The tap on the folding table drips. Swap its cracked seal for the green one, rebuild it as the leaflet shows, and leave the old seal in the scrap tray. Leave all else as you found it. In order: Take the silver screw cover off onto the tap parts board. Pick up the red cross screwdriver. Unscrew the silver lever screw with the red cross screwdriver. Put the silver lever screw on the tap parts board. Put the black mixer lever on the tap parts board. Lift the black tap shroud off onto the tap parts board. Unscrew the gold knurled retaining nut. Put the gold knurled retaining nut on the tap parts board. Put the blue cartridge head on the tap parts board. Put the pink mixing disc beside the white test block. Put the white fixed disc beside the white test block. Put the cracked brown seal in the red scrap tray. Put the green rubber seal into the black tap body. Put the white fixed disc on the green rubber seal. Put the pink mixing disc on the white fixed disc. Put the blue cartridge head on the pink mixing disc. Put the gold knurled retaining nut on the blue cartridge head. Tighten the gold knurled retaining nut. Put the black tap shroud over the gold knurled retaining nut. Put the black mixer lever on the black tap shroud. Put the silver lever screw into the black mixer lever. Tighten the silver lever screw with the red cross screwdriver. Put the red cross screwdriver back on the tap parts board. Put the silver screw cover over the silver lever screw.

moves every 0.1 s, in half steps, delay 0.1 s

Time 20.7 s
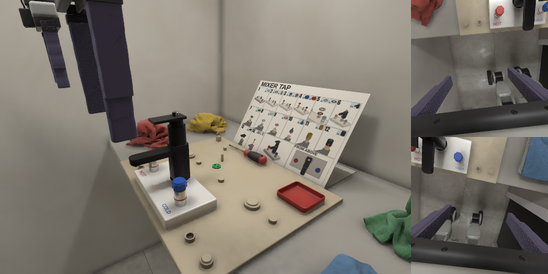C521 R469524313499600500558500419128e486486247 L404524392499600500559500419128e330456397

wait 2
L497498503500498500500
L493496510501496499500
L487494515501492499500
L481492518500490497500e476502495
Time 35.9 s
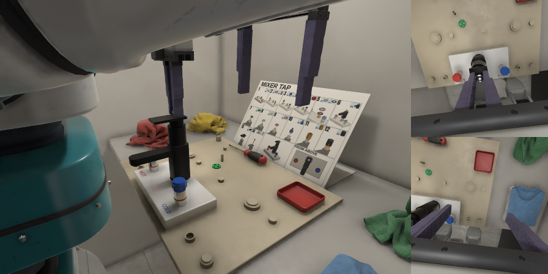C521 R528524347499600500553500415128e541486280 L479542382500600500554500416017e436482442

L499500501
hold
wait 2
L500494500
L499488501
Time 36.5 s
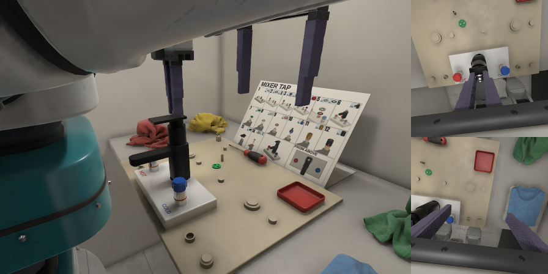C521 R528524347499600500553500415128e541486280 L479542382499600500554500416017e436482442

L498480504
L497474508
L494478522
L489488541
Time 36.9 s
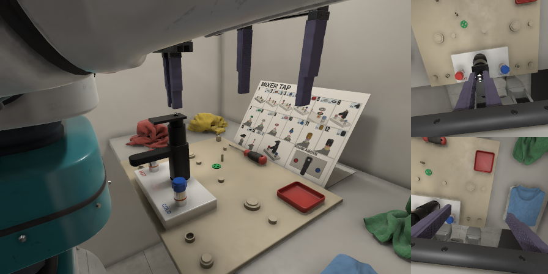C521 R528524347499600500553500415128e541486280 L478537383500600500554500416017e435481443

L483502555
L482510562
L483514566501500501500
L483516569e443514519
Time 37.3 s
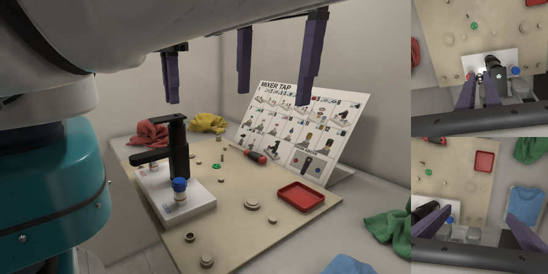C521 R528524347499600500553500415128e541486280 L475538396499600499554500416017e425483447

L483514569
L483510569
L483514569
L484522568
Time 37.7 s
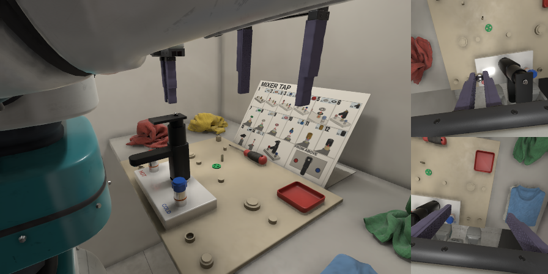C521 R528524347499600500553500415128e541486280 L471541411499600499554500416017e412487451

L484532565
L483542558
L486552549
L491556542
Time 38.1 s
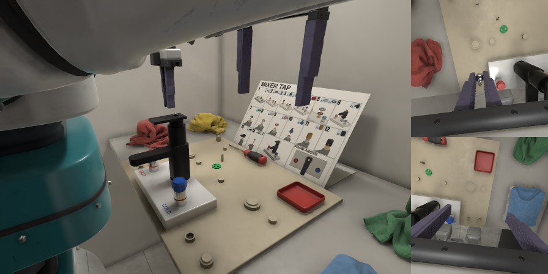C521 R528524347499600500553500415128e541486280 L467549425499600499554500416017e401492452

L492562535
L492566530
L494566522
L494564520e486512500
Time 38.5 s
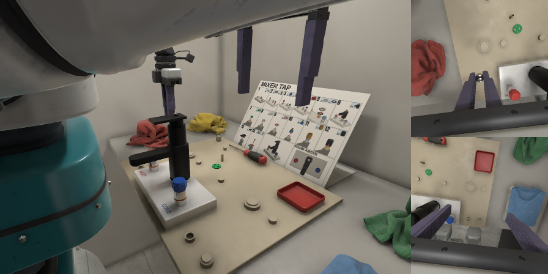C521 R528524347499600500553500415128e541486280 L465563432499600500554500416017e395498453

L494566520
L497568520
L497572517
L497570511
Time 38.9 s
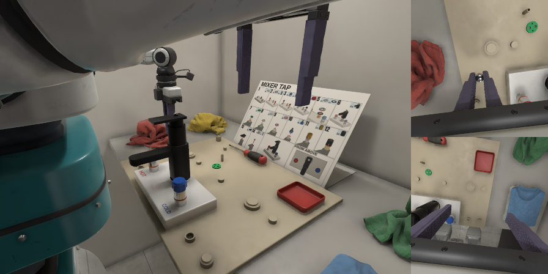C521 R528524347499600500553500415128e541486280 L464578436499600500554500416017e393502452

L497560506
L499550501
L500540500
L500530500
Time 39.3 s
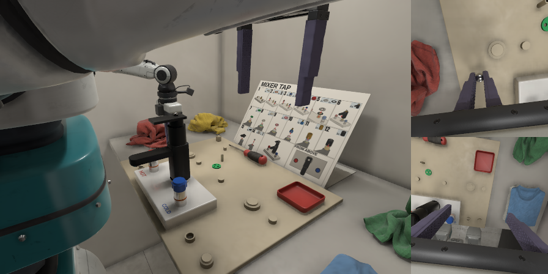C521 R528524347499600500553500415128e541486280 L464591438499600500554501416017e393506452

L500522500
L501516499
hold
hold
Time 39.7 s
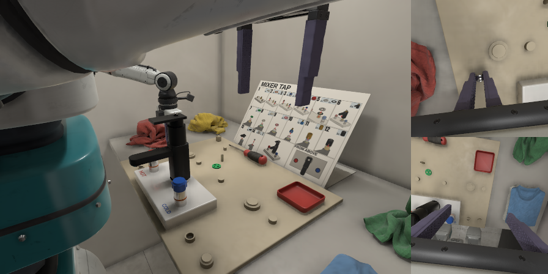C521 R528524347499600500553500415128e541486280 L464596437499600500554500416017e394508452

hold
L500500500
L499504501
L499506501
L500504500
L501504499
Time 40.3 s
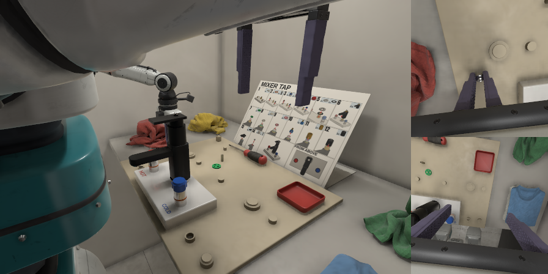C521 R528524347499600500553500415128e541486280 L464596438499600500554500416017e394508452

L500504500
L500504500
L500506500
L500506500
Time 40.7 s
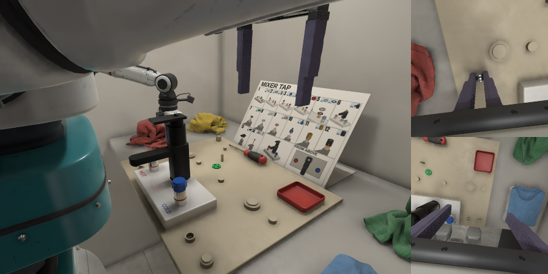C521 R528524347499600500553500415128e541486280 L464597438499600500554501416017e394508452

L500508500
L497508500
L497506500
L500500500
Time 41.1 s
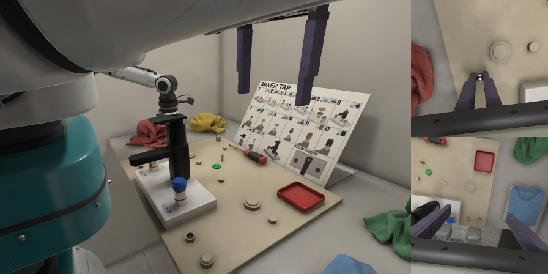C521 R528524347499600500553500415128e541486280 L464598438499600500554500416017e394509452

hold
L500500500
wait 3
L497500500500500500525
hold
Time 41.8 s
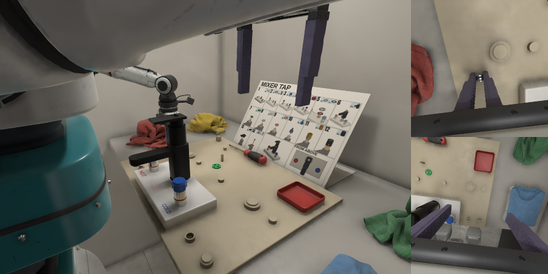C521 R528524347499600500553500415128e541486280 L464598438499600500554500416017e394509452

hold
hold
hold
hold
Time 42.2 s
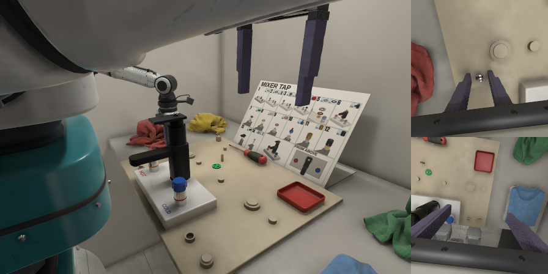C521 R528524347499600500553500415128e541486280 L464598438499600500554501416042e394509452

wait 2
L500494500
L500486500
L501480501
L501474501
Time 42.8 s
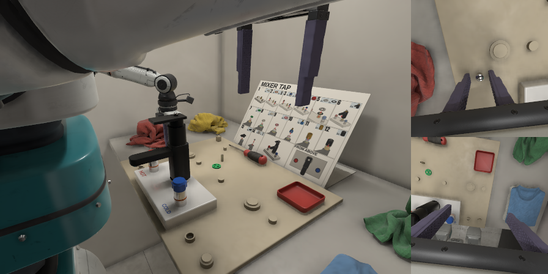C521 R528524347499600500553500415128e541486280 L464597438499600500554501416042e394508452

L501464501
L504456502500502500500
L513452499500510500500
L527454496500516500500
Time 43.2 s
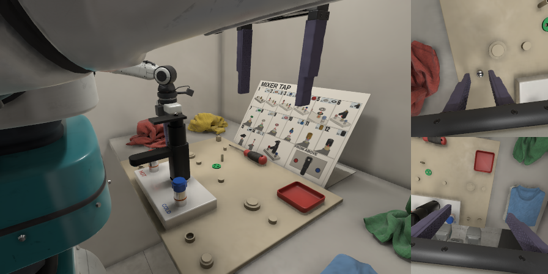C521 R528524347499600500553500415128e541486280 L464589438499600500553500415042e393506452

L540470495500524500500
L550486500499530499500
L552498497499532499500
L552502494501532499500
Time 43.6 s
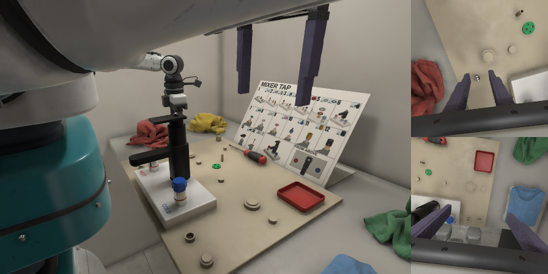C521 R528524347499600500553500415128e541486280 L472582438500600500538500407042e400505453

L554504493501532499500
L555504497500532497500e552498494
L554504496500532497500
L551504493500532497500
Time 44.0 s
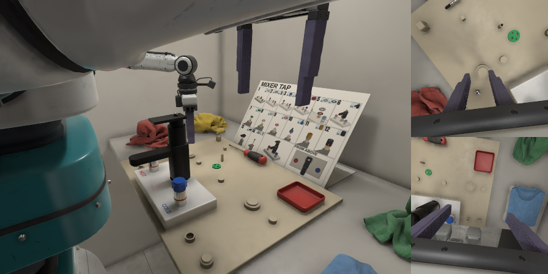C521 R528524347500600500553500415128e541486280 L484583437500600499513499401042e411506452

L551504493500532497500
L552502494503532497500
L552502494503530497500
L552500494500530497500
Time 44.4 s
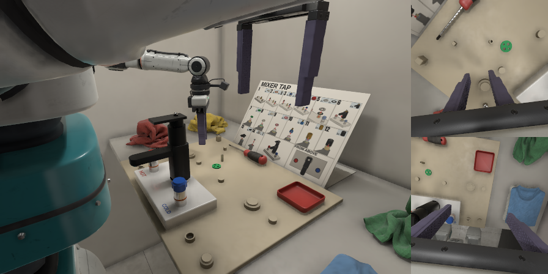C521 R528524347499600500553500415128e541486280 L496584436501600500488500401042e422506449

L551500495500532497500
L550502497500532497500
L550502497500532497500
L548500495501532499500
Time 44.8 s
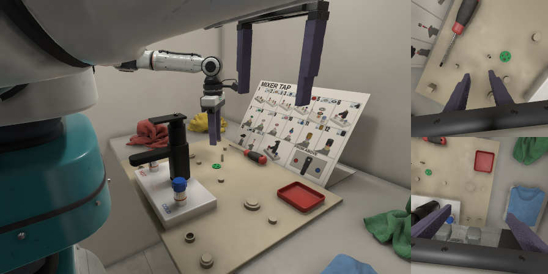C521 R528524347500600500553500415128e541486280 L507584435503600499465500406042e432507446

L548500495501532499500
L551498495502532496500
L550500494502532496500
L548500495500532497500
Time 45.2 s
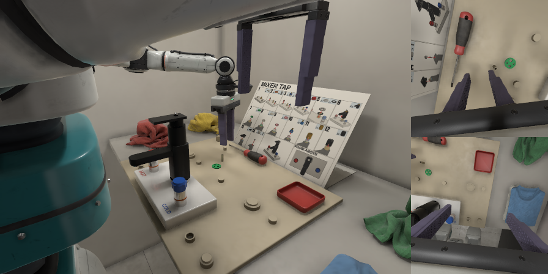C521 R528524347500600500553500415128e541486280 L518584434503600498443501418042e442508440

L548500495501530499500
L547500494501528499500
L543500495500524497500
L535500499502520496500
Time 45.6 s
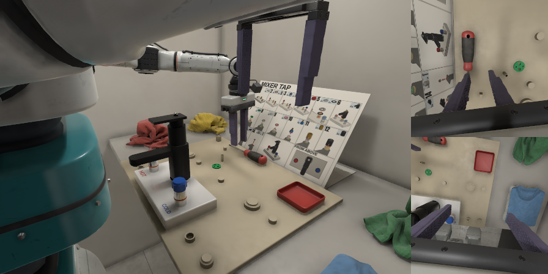C521 R528524347500600500553500415128e541486280 L529584433504600497425501434042e452508433

L528502501503518497500
L523502498501514499500
L516502499500508500500
L510502502501506499500
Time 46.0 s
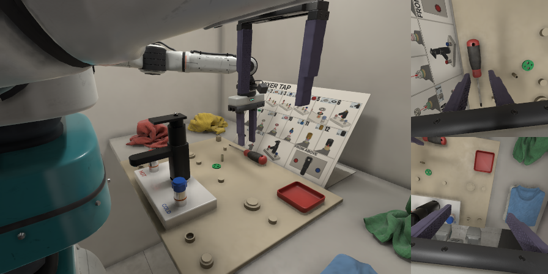C521 R528524347499600500553500415128e541486280 L536584433504600497417502445042e458508426

hold
L501500501
hold
hold
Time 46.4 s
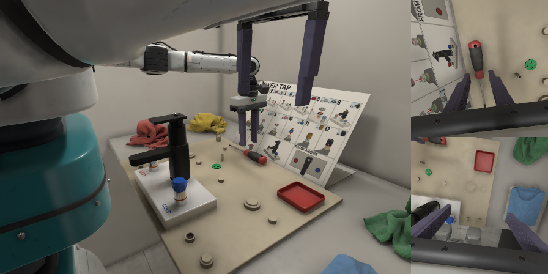C521 R528524347499600500553500415128e541486280 L537585433505600498415503447042e460509425

L501504499
L501510499497500500500
L500516500
L500522500
L501526499
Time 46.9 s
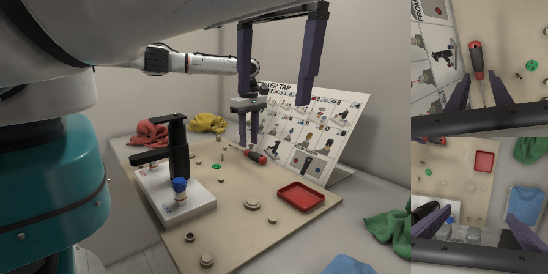C521 R528524347499600500553500415128e541486280 L537586433505600496415502447042e460510424

L503526500499500499500
L501524501
L500524500
L500526500
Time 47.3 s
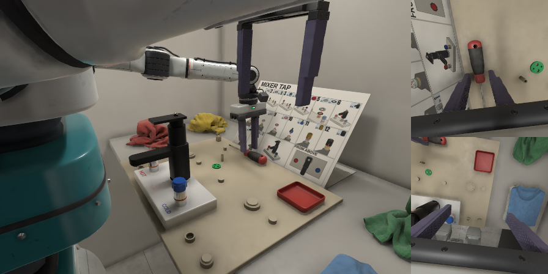C521 R528524347499600500553500415128e541486280 L538592433505600496415502447042e461512423

L501524501
L501518501499500501500
L501512501
hold
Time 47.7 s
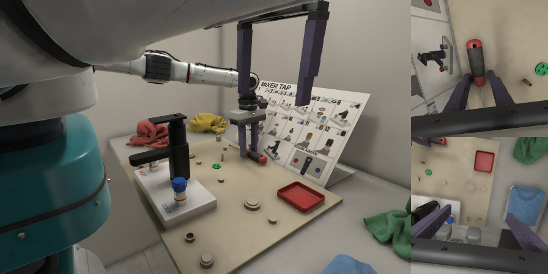C521 R528524347499600500553500415128e541486280 L538597433505600495415502447042e462515420

L500502500
hold
hold
L500500500500500500460
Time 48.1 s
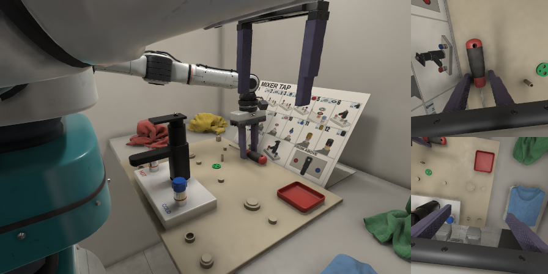C521 R528524347499600500553500415128e541486280 L538598433505600495415501447042e463515419

L500500500500500500460
L500500500500500500460
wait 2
L500500500500500500472
hold
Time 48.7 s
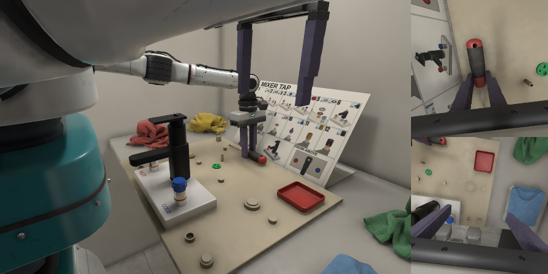C521 R528524347499600500553500415128e541486280 L538598433505600495415501447027e463515419

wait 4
R500500503501500501460 L500492500
R500498506504500502460e499494493 L500486500
R500498508506500503460e497490489 L500476500e493484515
R498496513508500506500e497492489 L499468499e491478517
R498496518511500509460e500496486 L496456498e488476520
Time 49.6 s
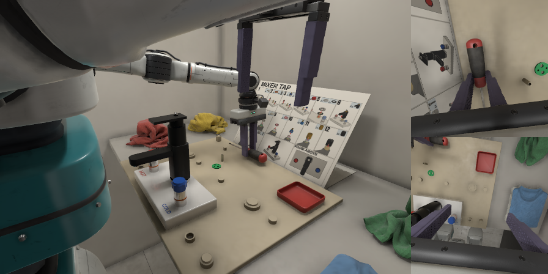C521 R528524349498600503553503415120e541485279 L538595433505600495415502447027e462514421

R500496523514500509460e502496484 L493450493e484476524
R501498524517500509476e500496483 L490444490496500498500e478474529
R499496525517500509500e502504482 L489442483492500497500
R499496525518500510500e503512486 L485442473487500493500
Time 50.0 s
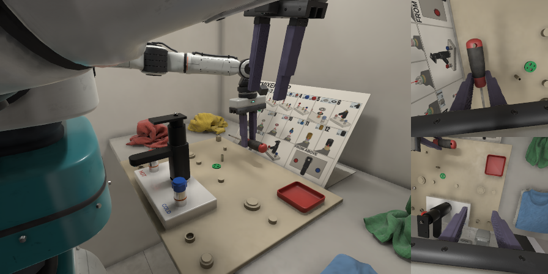C521 R528523353491599513552515416056e541484275 L536584432506600494415502447027e458508427

R499496525517500512500 L481446463483500491500
R499496525517500512500 L480450459480500491500
R499496528518500510500 L480454453479500490500
R501496527517500509500 L480456450478500488500
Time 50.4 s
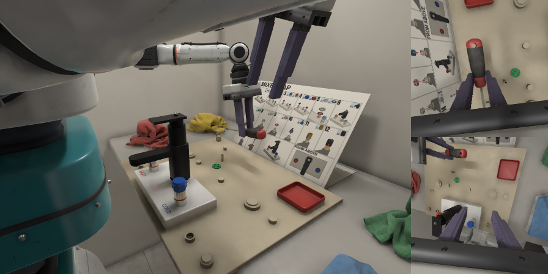C521 R528522359483595525551530419056e542487273 L533572424512598483415502447027e449505435

R500496523517500509500 L480456450479500490500
R500494523518500510500 L480456453479500490500
R500494523517500512500 L478456454478502488500
R499494525517500512500e502526496 L477456456478502488500
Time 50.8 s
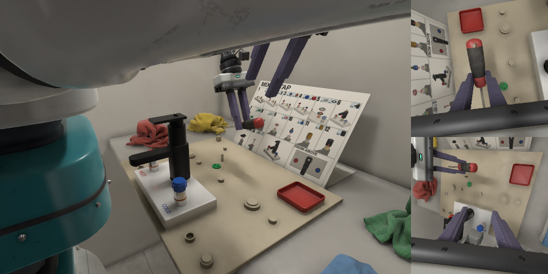C521 R528521364476590537548544424056e542491271 L529563413521593469416501446027e440506442

R498494527518500510500e502530496 L478456454479500490500e464502518
R499494525517500509500 L480456453479500490500e463498516
R501494524515500510500 L478454451480500488500
R500496523515500510500 L477458456480500488500
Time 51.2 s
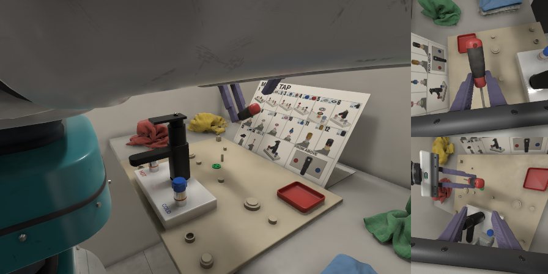C521 R528520370469582548544557431056e542496270 L524553402529584455416500446027e431507446

R500496523515500510500 L481458460482500490500
R500496517513500507500 L487464466485502493500
R501496510510500504500 L489472474486502494500
R501498507507502504500 L492482483490500496500
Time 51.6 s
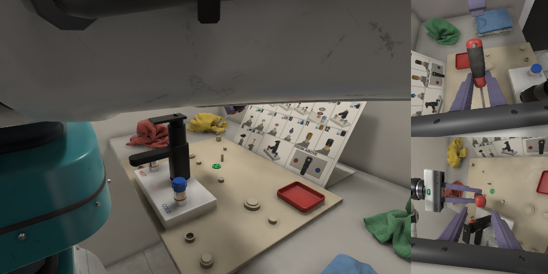C521 R528519374463574557539568438056e542501269 L520544393536575444416500446027e424508448

R500500508506502503500 L496488490494500497500
L497494494
hold
L500500500
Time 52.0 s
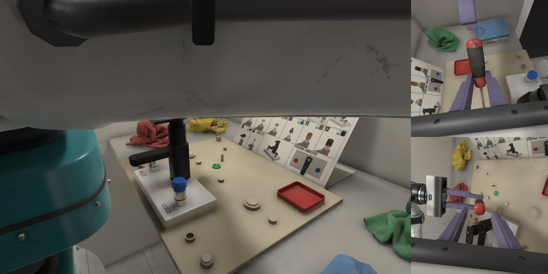C521 R528519376462570560537571440056e542502269 L519541390537571440416499446027e423509449

hold
hold
R497504503
R493510507
R488518517
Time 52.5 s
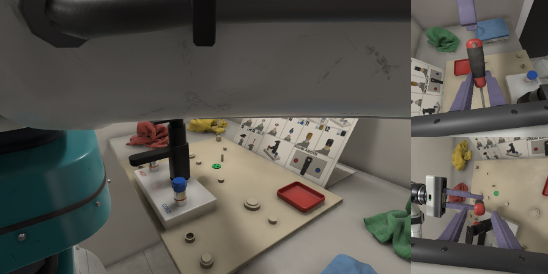C521 R527519376462571560537571440056e542502269 L519541390537571440416499447027e423509449

R487524524
R485526525501498501500
R487526524 L500498500
R485526522
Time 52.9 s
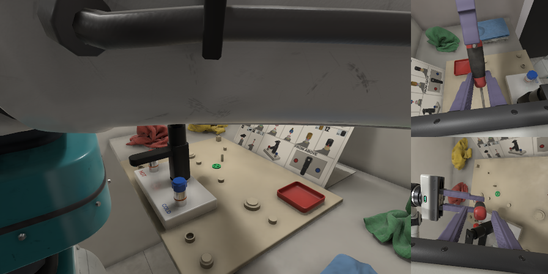C521 R525525381461570560537571441056e542505272 L519541390537571440416499447027e423509449

R481526521
R483526522 L500500500
R485526522
R490522518
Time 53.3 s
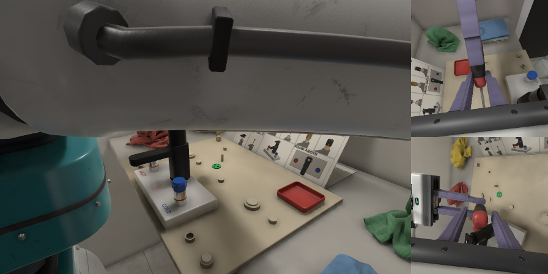C521 R521531386461570560537571441056e542507275 L519541390537571440416499447027e423509449

R494514511
R496506504501500501500
hold
hold
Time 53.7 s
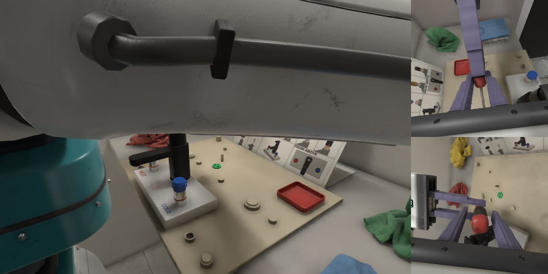C521 R519533388461570560537572441056e542509277 L519541390537571440416499447027e423509449

hold
R500500500500500500460
R500500500500500500460
R500500500500500500460
hold
R500500500500500500460
R500498500500500500471
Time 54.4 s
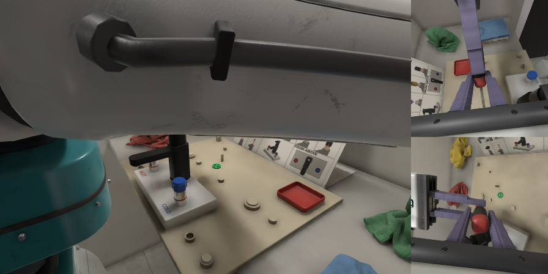C521 R520533388461570560537572441029e542509277 L519541390537571440416499447027e423509449

hold
hold
L500500500500500500523
hold
hold
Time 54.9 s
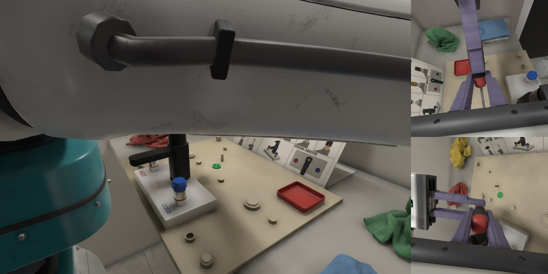C521 R520533388461570560537572441029e542509277 L519541390537571440416499447027e423509449

hold
hold
hold
L497498503
L496494507
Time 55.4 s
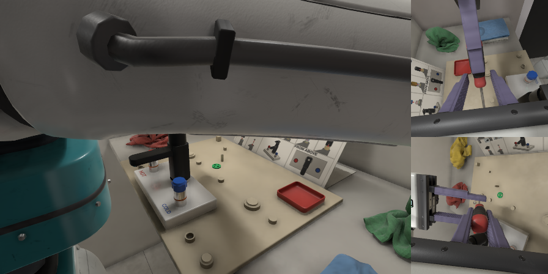C521 R520533388461570560537572441029e542509277 L519541390537571440416499447050e423509449

L493488513
L491484514
L488478517
R500500500 L487474521
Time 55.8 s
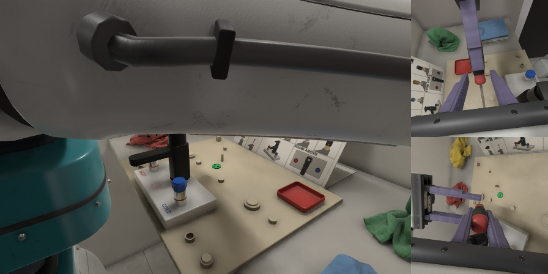C521 R520533388461570560537572441029e542509277 L517538392537571440416499446050e421508449

L484470527
L481468532500498500500
L475470532500492506500
L467476529498486510500e464478509
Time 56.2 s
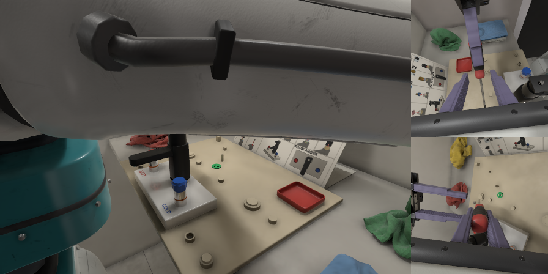C521 R520533388461570560537572441029e542509277 L514532398538571441416499446050e418506451

L464488520498482513500
L464498515498478516500
R497492500499500499500 L467504512497478517500
R494488500497500497500 L469508511497478517500
